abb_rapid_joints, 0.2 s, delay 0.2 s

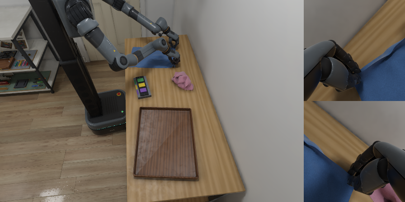R joints 24 28 -47 81 0 -58 66, 627 -164 35, 5 -2 -100, 98 -19 6, 0, tips 17 38 122, 24 54 124, 6 54 124, -14 43 56. L joints 47 19 -65 57 29 -35 39, 690 28 34, 5 -1 -100, -92 39 -6, 0, tips 17 -40 123, 24 -54 125, 6 -51 123, -14 -43 56. Torso joints 765. Base. Camera 209 -1118 953, 14 57 -81, 97 -25 -1
T_ROB_R: MoveAbsJ [23.7,28.0,-46.6,81.0,-0.2,-58.0,66.4], vmax, fine, tool0;
T_ROB_R: g_MoveTo 0.0;
T_ROB_R: Set_thumb [17.3,38.3,122.4];
T_ROB_R: Set_index [24.1,54.0,124.3];
T_ROB_R: Set_middle [5.6,53.6,123.6];
T_ROB_R: Set_ring [-13.5,42.6,56.2];
T_ROB_L: MoveAbsJ [46.9,19.5,-64.9,57.4,28.8,-35.0,38.9], vmax, fine, tool0;
T_ROB_L: g_MoveTo 0.0;
T_ROB_L: Set_thumb [17.4,-40.3,122.9];
T_ROB_L: Set_index [24.1,-54.4,124.8];
T_ROB_L: Set_middle [5.6,-51.2,123.4];
T_ROB_L: Set_ring [-13.6,-43.0,56.4];
Set_torso [765.3];
Set_base [0.0,0.0,0.0];

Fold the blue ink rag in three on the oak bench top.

T_ROB_R: MoveAbsJ [18.8,29.6,-46.8,88.0,-10.5,-58.7,71.6], vmax, fine, tool0;
T_ROB_R: Set_thumb [20.7,65.8,109.2];
T_ROB_R: Set_index [23.2,39.3,118.2];
T_ROB_R: Set_middle [5.6,41.4,117.3];
T_ROB_R: Set_ring [-13.4,42.4,56.4];
T_ROB_L: MoveAbsJ [39.3,24.7,-61.2,69.4,13.9,-34.3,47.0], vmax, fine, tool0;
T_ROB_L: Set_thumb [21.4,-69.4,108.9];
T_ROB_L: Set_index [23.2,-37.9,117.7];
T_ROB_L: Set_middle [5.6,-40.0,117.1];
T_ROB_L: Set_ring [-13.4,-42.8,56.5];
Set_base [0.1,0.0,0.0];
